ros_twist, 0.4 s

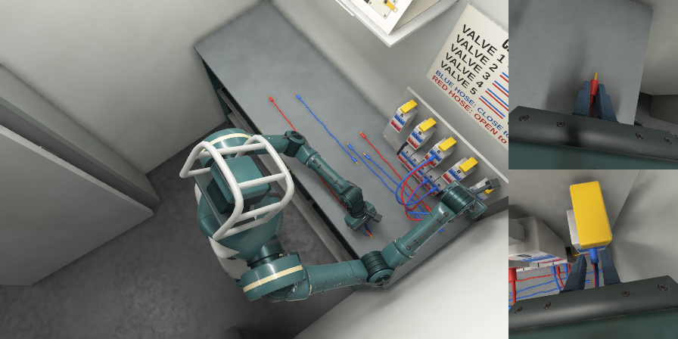R 706 -201 281, 59 2 -81, 23 -96 15, 24. L 435 -157 16, 17 -55 -82, -95 -30 0, 11. Base. Camera 104 -274 1393, 1 36 -93, 93 -34 -12

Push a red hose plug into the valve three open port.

right_twist: {linear: {x: -0.047, y: 0.016, z: 0.037}, angular: {x: 0.04, y: -0.05, z: 0.02}}
right_gripper: {position: 0.025}
left_twist: {linear: {x: 0.004, y: 0.007, z: 0.034}, angular: {x: -0.04, y: 0.03, z: 0.04}}
left_gripper: {position: 0.000}
cmd_vel: {linear: {x: 0.000, y: 0.000}, angular: {z: 0.000}}
